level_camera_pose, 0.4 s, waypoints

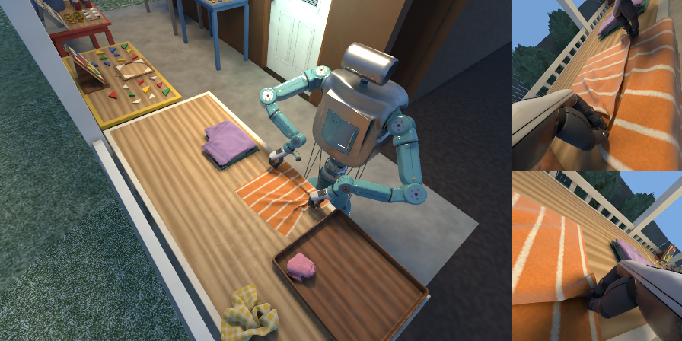R 153 1155 986, -2 100 -2, -100 -2 0, 0, tips 14 39 124, 21 45 124, 7 45 124. L 343 1154 732, -1 100 -2, 100 1 1, 0, tips 17 -34 124, 22 -49 125, 5 -44 123. Base. Camera 1970, 3 77 64, 100 -4 0
R538789497498600498400498500000t500500500i500500500m500500500 L586789433499600498600501501000t500500500i500500500m500500500 B500500500

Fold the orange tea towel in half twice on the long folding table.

R538788496498600498405498531000t503525489i497486493m498494496 L586789433499600498595501469000t501475490i496518491m500506497
